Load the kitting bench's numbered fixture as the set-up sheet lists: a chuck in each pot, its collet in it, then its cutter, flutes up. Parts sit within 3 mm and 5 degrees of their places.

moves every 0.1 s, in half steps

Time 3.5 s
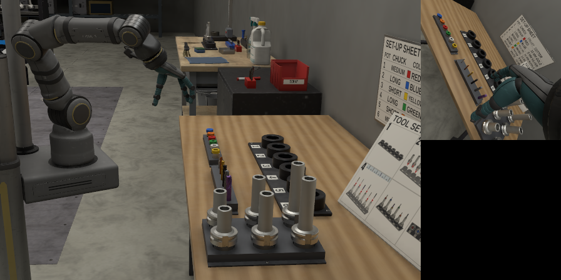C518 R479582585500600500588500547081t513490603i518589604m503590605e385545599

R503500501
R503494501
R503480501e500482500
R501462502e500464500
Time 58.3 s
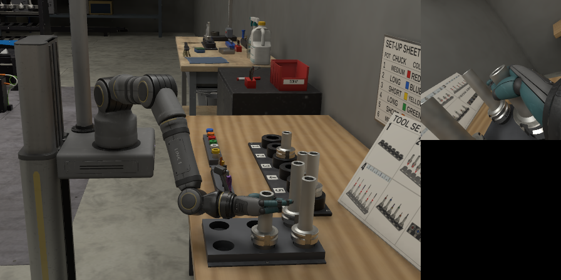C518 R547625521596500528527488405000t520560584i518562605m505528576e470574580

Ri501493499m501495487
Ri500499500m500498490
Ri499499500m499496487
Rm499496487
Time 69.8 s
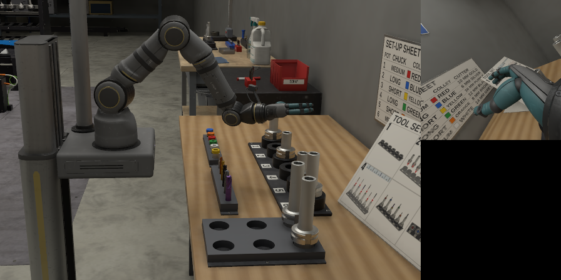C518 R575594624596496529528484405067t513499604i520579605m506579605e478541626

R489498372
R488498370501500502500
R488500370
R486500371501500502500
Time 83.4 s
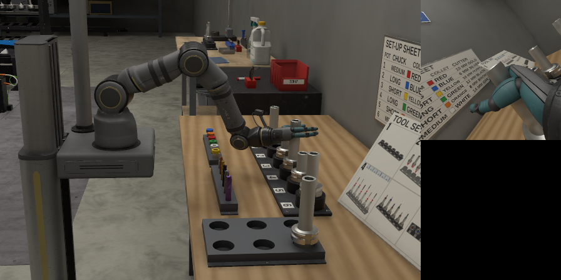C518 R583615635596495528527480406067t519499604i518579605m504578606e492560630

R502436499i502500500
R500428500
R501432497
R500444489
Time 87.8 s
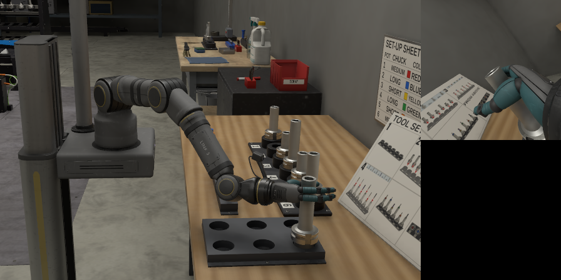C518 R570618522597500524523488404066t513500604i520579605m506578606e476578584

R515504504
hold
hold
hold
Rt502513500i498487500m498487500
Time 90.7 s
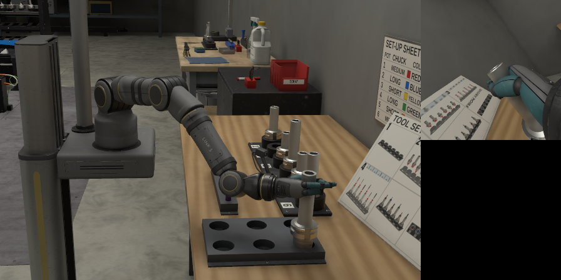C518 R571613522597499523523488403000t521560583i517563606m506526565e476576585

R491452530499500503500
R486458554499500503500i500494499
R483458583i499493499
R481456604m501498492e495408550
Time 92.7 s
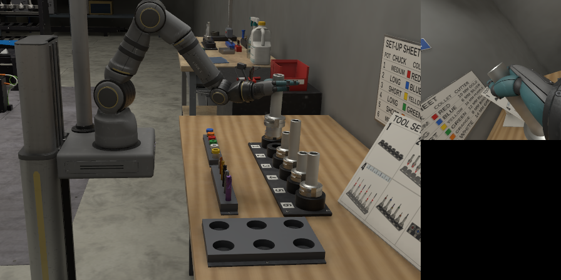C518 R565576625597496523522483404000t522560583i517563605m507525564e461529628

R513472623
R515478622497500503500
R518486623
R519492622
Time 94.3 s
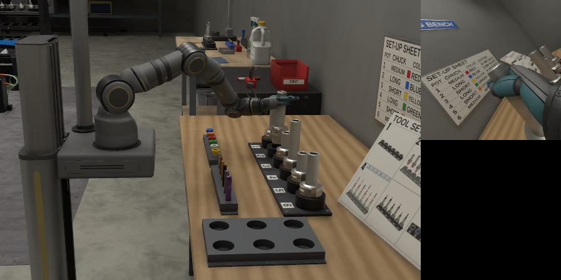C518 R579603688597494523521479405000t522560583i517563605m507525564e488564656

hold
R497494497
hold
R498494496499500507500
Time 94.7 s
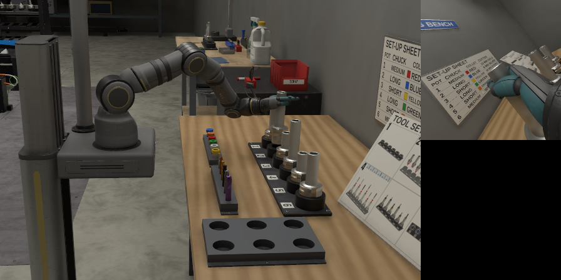C518 R579603688597494523522479405000t522560583i517563605m507525564e488564656

hold
hold
hold
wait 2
R498490494
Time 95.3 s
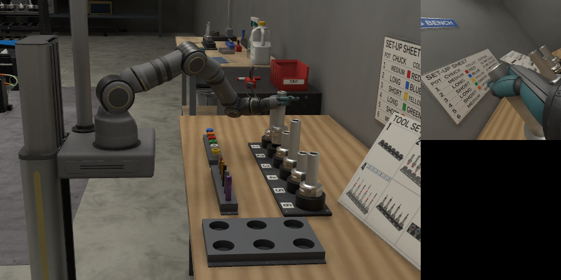C518 R579603688597495523522479405000t522560583i517563605m507525564e488564656

R497490493
hold
hold
hold
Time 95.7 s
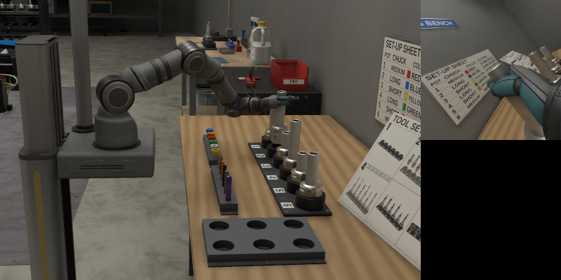C518 R579603688597495523522479405000t522560583i517563605m507525564e488563656

R499504498497500503500
R500514496
R500520496
R500516496499500503500
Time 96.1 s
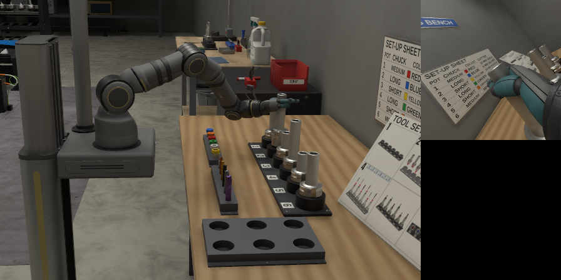C518 R579606687597495523522478405000t522560583i517563605m507525564e489565656

R499508498
hold
hold
hold
R498502496
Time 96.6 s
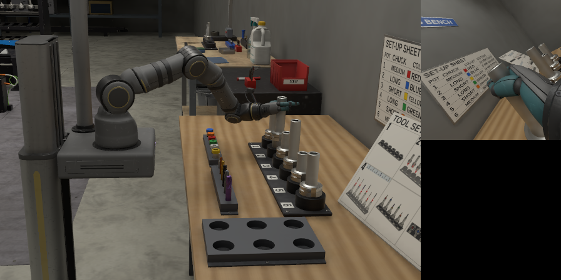C518 R579608688597495523522478405000t522560583i517563605m507525564e489567657

R498510496
R498518496
R497520499
R497520497
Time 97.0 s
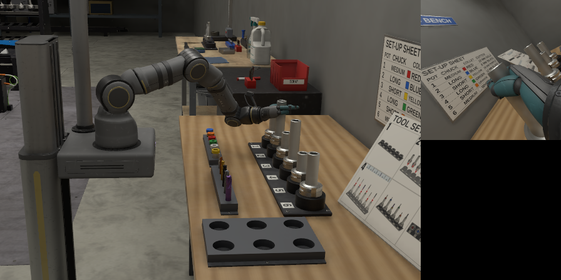C518 R579612688597495523522478405000t522560583i517563605m507525564e490570658

R498516496
R498508496
hold
hold
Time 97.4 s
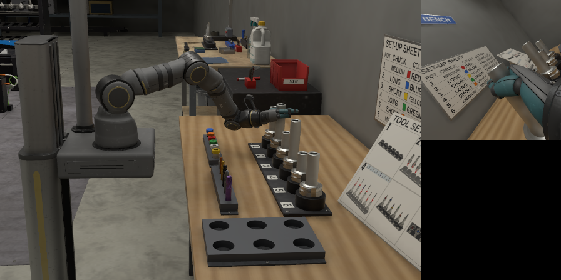C518 R579614688597495523522478405000t522560583i517563605m507525564e490572658

hold
Rt500501500i500507500m500500507
Rt497477518i499518499m499505512
Rt498475517i499518499m499505513
R501500497t498473513i499518497m498507512
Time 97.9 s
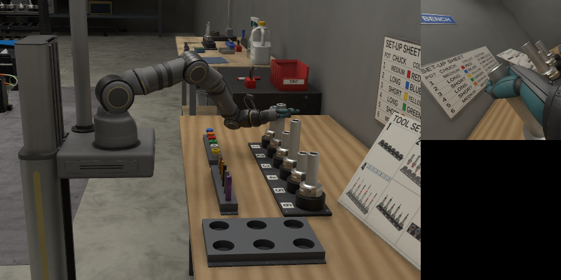C518 R578614687597496523522478405000t520545597i516578605m506529575e490571658

Rt498470508i500506500m498508512
R502506499501500497500t500470506i501498501m498510512
Rt500470503i502494502m499511511
Rt501480500m499512510
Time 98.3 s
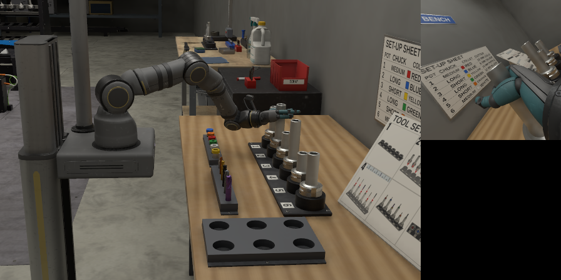C518 R579615687597495523521478405037t520510605i517581605m504540590e491572658

Rt501489499m500514509
Ri500499500m500515508
Rt501498500m500516507
Rt501499500m500517505
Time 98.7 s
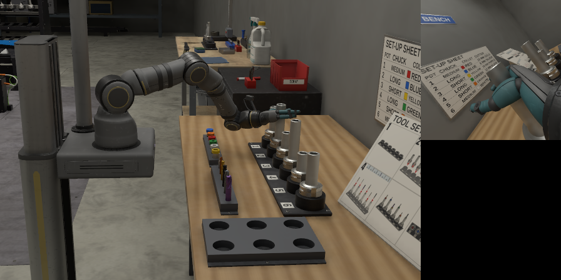C518 R579615687597495523522478405056t521500605i517579606m504558601e491572658

Rm500517504
R502490499t492506500i503496500m502505503
R502472499t492512500i503491500m502499501
R502452499i502490500
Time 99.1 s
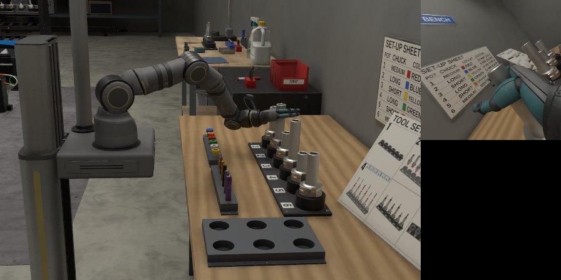C518 R579613687597495523522478405055t515504605i520575606m505569606e490571658

R502436499t498502500i501500500m500497500
R503432503497498499500t499506500i500499500m500496500
R507436510497490497500t499500500m500499500
R510448519493482494500t500504500i499496500m500499500
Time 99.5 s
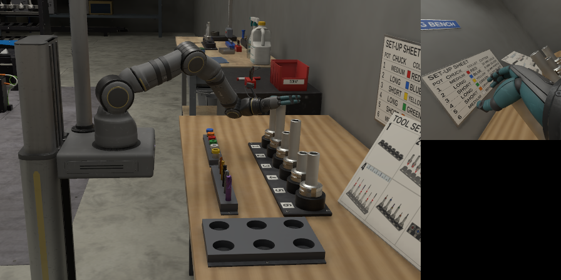C518 R579601688596494526524477406045t513511605i520571606m505566605e488563656

R515458524490474491500t500500499i500499500m500502500
R517464530485468491500i500498500
R516468532483464492500t500499500
R510470535484462494500
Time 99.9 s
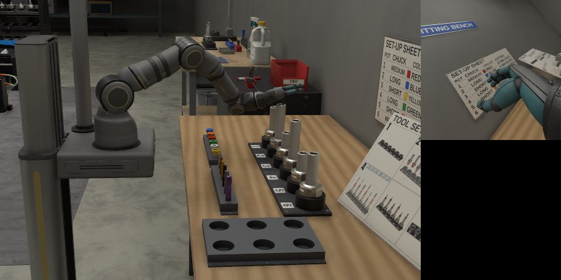C518 R582594695589492545540467414044t513511604i520568606m506567605e487559654

R507474536482462494500
R502474536481464497500
R498476536480464500500
R493478534480466500500
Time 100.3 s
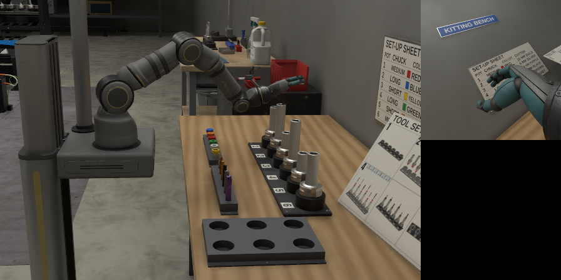C518 R582590703576497566558457431044t513511605i520568606m506567605e485555652

R488480533479466502500
R485484530476466506500
R481484528475468507500
R478488525473470509500
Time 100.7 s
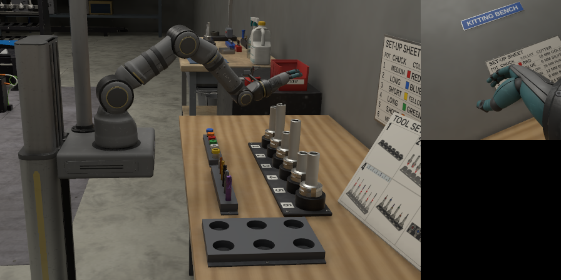C518 R579587710559510580572450453044t513511605i520568606m506567605e482549650

R474490522474472511500
R470492517473474514500
R466496512471476514500
R462498508470478517500
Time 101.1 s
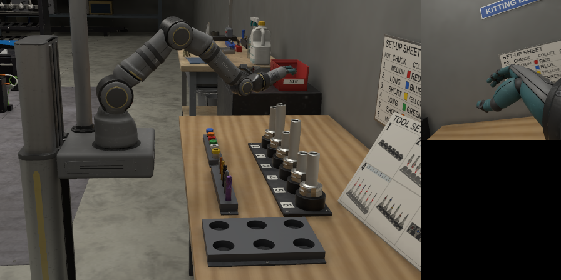C518 R573586714543529585583450475044t513511605i520568606m506567605e477542647

R458502503469480520500
R454504500467484520500
R452506494468488522500
R450508491466492523500
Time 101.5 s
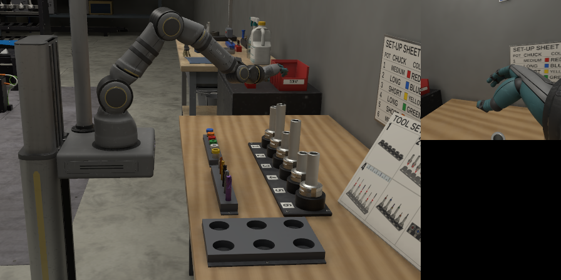C518 R564588714529551581591458494044t513511605i520568606m506567605e470535643

R446512486467496525500
R443518483467498525500
R439520480468500527500
R437524479468504527500
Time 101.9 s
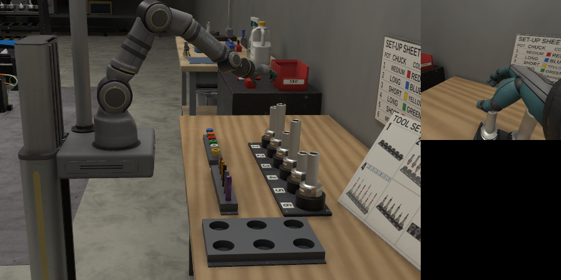C518 R552592711517571568596473503044t513511605i520568606m506567605e461530640

R434528478469506524500
R433534481469508524500
R432540479467510525500
R430546478466510523500
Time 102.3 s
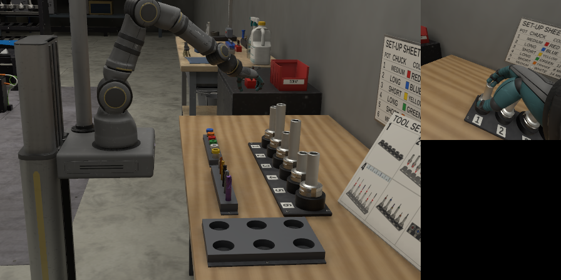C518 R539599706508586551599490502044t513511605i520568606m506567605e453526640

R428552479466510521500
R428564483464510518500
R429574487462508514500
R431586497463502509500
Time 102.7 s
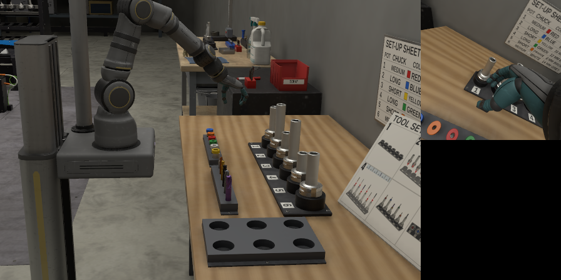C518 R525611702500596530600501496044t513511605i520568606m506567605e449525643

R435594506463496505500
R437600516467488499500
R444598522470480495500
R453584522477480497500
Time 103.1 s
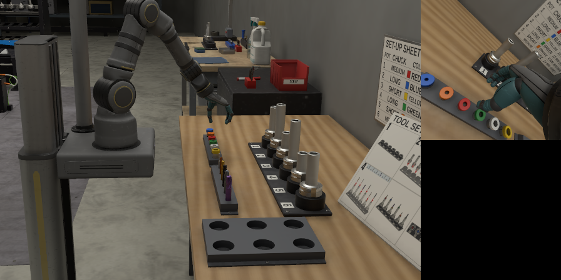C518 R513630704499600507600501503044t513511605i520568606m506567605e453529651

R467562519486482497500
R481536510493488499500
R490516502
R497504499
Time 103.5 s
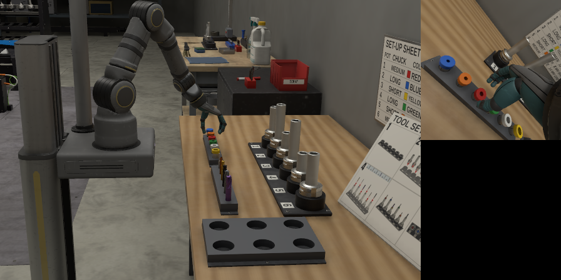C518 R508638706500600500599500511044t513511605i520568606m506567605e455532657

R501500497500500500500
hold
R502500499
R501510497
R501520497
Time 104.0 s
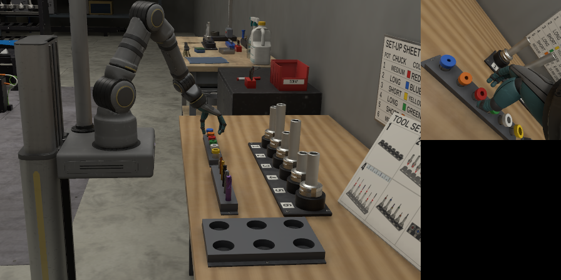C518 R508639706500600500599500511044t513511605i520568606m506567605e455532658

R501526497
R502526499
hold
R502506499
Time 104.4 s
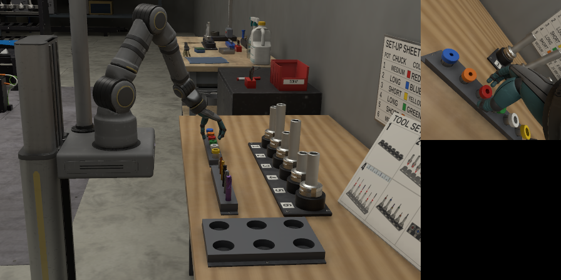C518 R508644706500600500599500511044t513511605i520568606m506567605e457534660

hold
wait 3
R504500498
hold
hold
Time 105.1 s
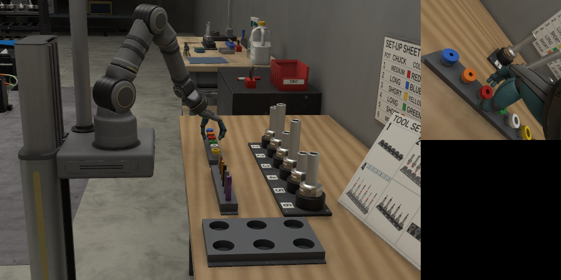C518 R509644706500600500599500511044t513511605i520568606m506567605e458534661

R502500499
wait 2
Rt500505500i500495500m500495500
hold
Rt500505500i500495500m500495500
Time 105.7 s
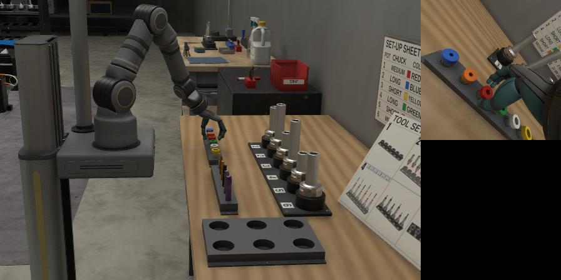C518 R509644707500600500599500511038t513514605i520565606m505564605e458535661

Rt500505500i500494500m500495500
Rt500504500i500494500m500495500
Rt500504500i500493500m500495500
Rt500505500i500493500m500495500
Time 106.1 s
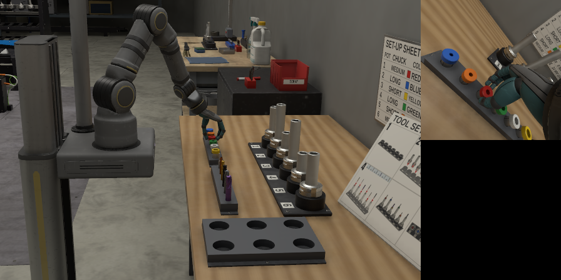C518 R509644707500600500599500511027t513519605i520558606m505558605e458535661

Ri500493500m500495500
Rt499500500m500495500
Rt500505499i500497499m500499499
Rt501510497i499496498m500498498
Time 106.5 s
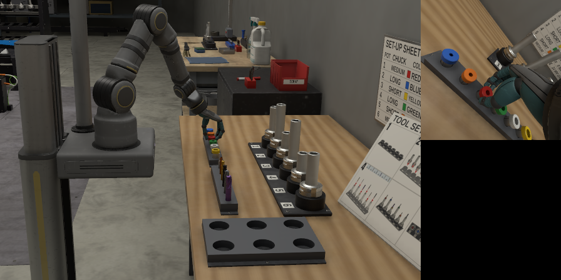C518 R509644707500600500599500511023t513518605i520553606m506555606e458535661

Rt501514497i499496498m500497498
Ri499495498m500496498
Ri499493498m500494498
hold
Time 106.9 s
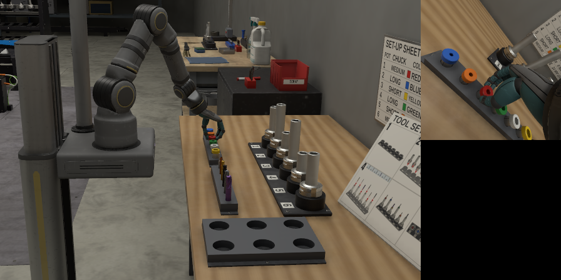C518 R509644707500600500599500511021t513521604i520554606m506556605e458535661

hold
R499484498
R499466498
R501450497
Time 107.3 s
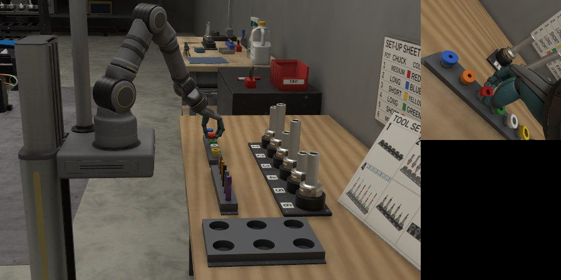C518 R508642707500600500599500511021t513521605i521553605m506555605e457533659

R506440498
R517426499500498500500
R533414501
R553408501500498500500
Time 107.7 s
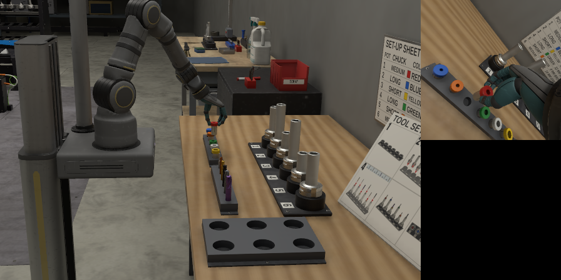C518 R511628707500600500599500512021t513521605i521553605m506555605e453529652

R571410502500498500500
R584418503500496500500
R593426504
R600436505500496500500
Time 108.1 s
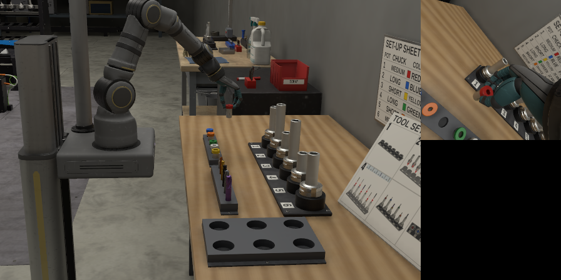C518 R526612708500600500599500514021t513521605i521553605m506555605e455529649

R605442505
R606450505500496500500
R608456504
R610466503t502512497
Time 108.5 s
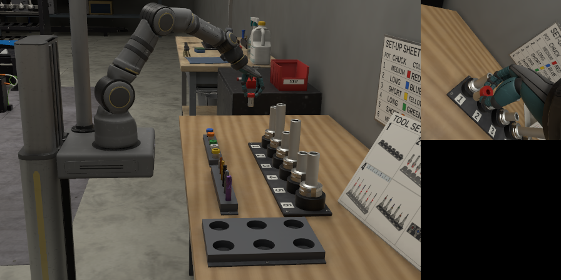C518 R546602709499600499599501516021t513521605i521553605m506555605e466535651

R606476505501498497500
R589490505501496497500
R569500503
R539510501
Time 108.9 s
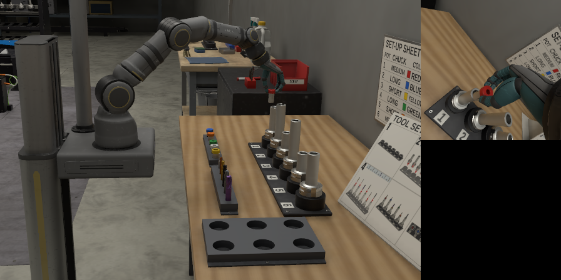C518 R564600710499600500598501518021t514521605i521553605m506555605e477546654

R519516498
R504512498
hold
R499500498
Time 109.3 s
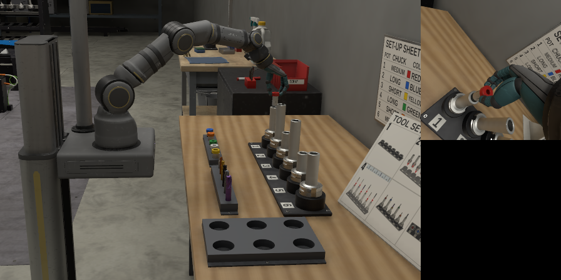C518 R566602710500600500598500518021t514521605i521553605m506555605e479548655

hold
hold
R501504497
R501510497
R501514497
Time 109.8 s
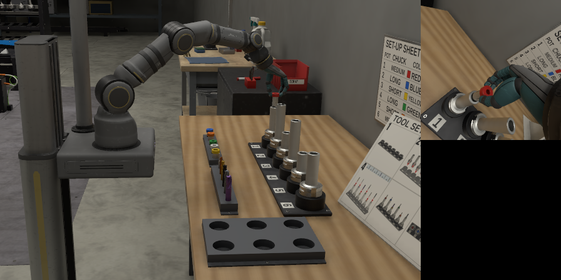C518 R566603710500600500598500518021t514521605i521553605m506555605e479548655

R501512497
R499508498
hold
hold
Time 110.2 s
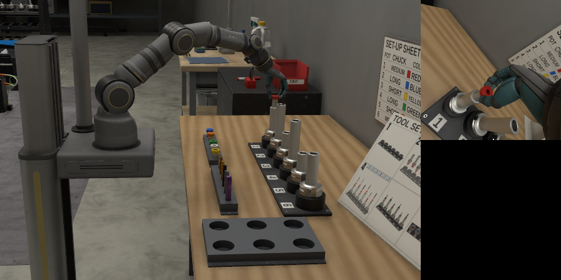C518 R566605710500600500598500518021t514521605i521553605m506555605e479548655

hold
R501506497
R502516499
R502524499
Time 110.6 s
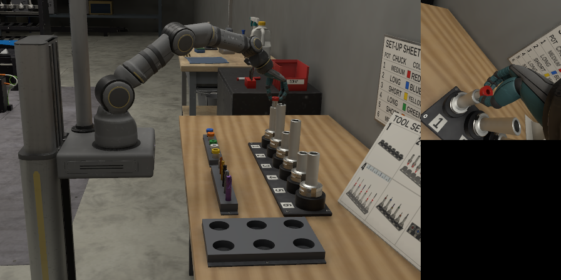C518 R566607710500600500598500517021t514521605i521553605m506555605e479548655

R501528497
R501528497m499496499
R501524497e507506495
R501514497
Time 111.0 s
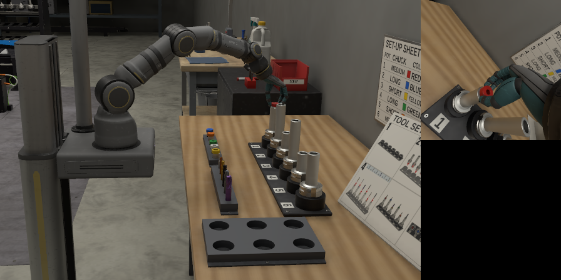C518 R566612710500600500598500518021t514521605i520553605m505555605e480550656

R501506497
hold
hold
Rt500506498i499497499m500498499
Rt500501500i500500501m500500501
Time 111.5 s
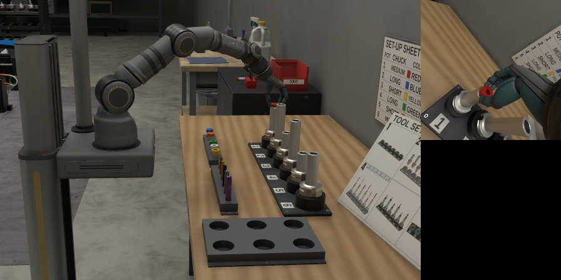C518 R566612710500600500598500518021t514520604i520553605m505555605e481550655

Rt500499500i500501500m500501500
Rt500499500i500502500m500502500
Rt500499500i500502499m500503500
Rt500498500i500503500m500504501
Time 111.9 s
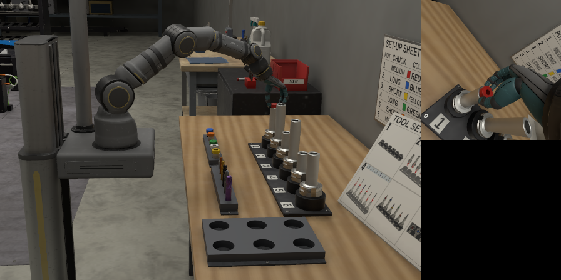C518 R566613710500600500598500518026t514518605i520555605m505557605e481550655

Rt500492500i500511500m500509501
Rt499490500i500512500m500510500
Rt499494500
Rt500499500
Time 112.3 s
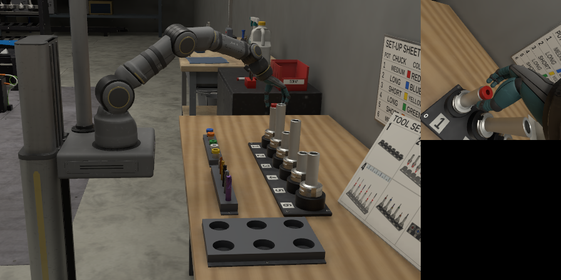C518 R566613710500600500598500518045t513510605i520567605m505567605e481550655

Rt500501500
hold
R500490500
R500476500
R497468499
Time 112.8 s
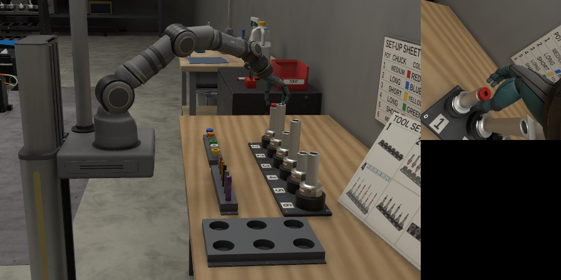C518 R566610711500600500598500517044t513511605i520568605m505567605e480550655

R491472499
R475478507
R451484517500502500500
R426488525
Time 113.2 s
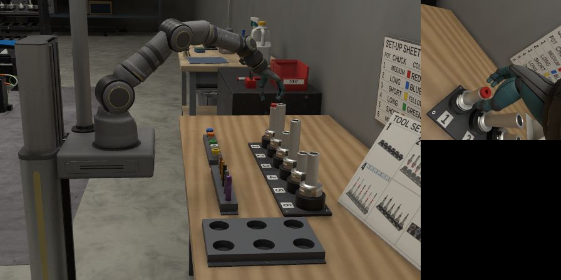C518 R560606713500600500599500517044t513511605i520568605m505567605e477546655

R405496532500502500500
R393504535
R389512536501502502500
R392520537501504502500
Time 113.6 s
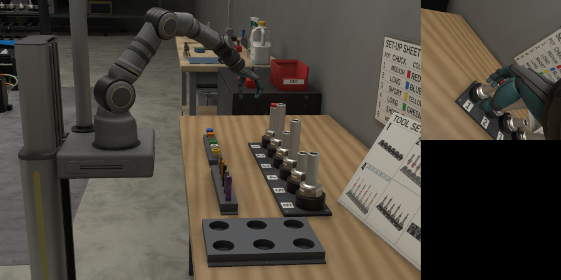C518 R540608720501600500599499516044t513511605i520568605m505567605e466537656

R394530537
R398538535
R401548533498502501500
R407560531498504501500
